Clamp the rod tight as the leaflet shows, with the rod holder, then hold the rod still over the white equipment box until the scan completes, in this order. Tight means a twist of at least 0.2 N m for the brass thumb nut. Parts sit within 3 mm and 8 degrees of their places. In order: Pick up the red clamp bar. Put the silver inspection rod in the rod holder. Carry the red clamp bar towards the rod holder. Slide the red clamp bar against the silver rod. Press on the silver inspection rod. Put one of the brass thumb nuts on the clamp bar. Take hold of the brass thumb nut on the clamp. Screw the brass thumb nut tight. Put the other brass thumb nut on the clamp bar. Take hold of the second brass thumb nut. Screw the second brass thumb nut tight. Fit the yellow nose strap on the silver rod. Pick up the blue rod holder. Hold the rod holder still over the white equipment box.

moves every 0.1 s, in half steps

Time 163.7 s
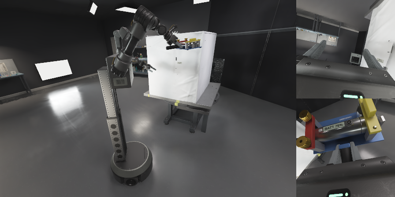C524 R567517527576563514518501402028e495469459 L515592685579545460545500589110e397553701

R502616510500506500500e545528521
R502614510e547532527
R502614508502504498500e551538529
R502610506502506498500e553540536
R502608506500506498500e553542544
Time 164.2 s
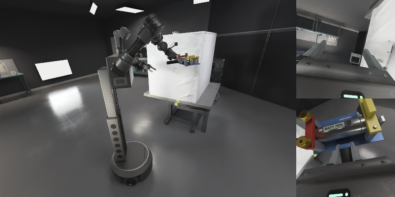C524 R569548529576565510512502401028e508478466 L515592685579545460545500589110e397553701

R500606512500506498500e553546550
R498610514500506498500e552552554
R498610514500506498500e550558555
R500614512500504498500e550566555
R500614510500504498500e548570553
